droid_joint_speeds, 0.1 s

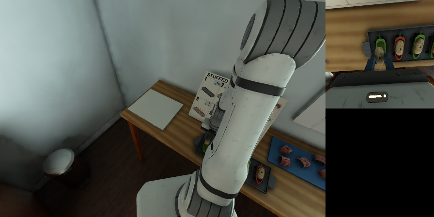R joints 31 21 142 1 17 12, 336 -163 903, 0 0 -100, -69 -72 0, 26. Torso joints 539. Base. Head -9 48. Camera 1 137 1568, 65 -11 -75, -16 -99 0

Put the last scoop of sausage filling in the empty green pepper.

[0.06, 0.12, 0.01, 0.02, -0.12, -0.07, 0.80, 0.000, 0.000, 0.000, 0.00, 0.00, 0.00]
